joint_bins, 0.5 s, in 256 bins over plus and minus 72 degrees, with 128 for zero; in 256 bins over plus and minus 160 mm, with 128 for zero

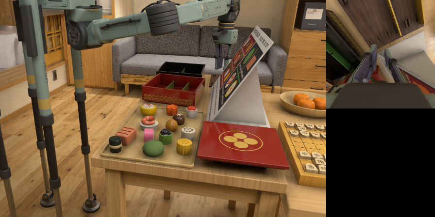R joints 28 102 -84 89 102 -96 1, 749 168 857, 0 0 -100, 88 -47 0, 20. Torso joints 557. Base. Camera 751 -1067 1133, -18 91 -37, 98 21 2

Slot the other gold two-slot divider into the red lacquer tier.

105 126 125 97 123 126 86 42 128 128 128 128
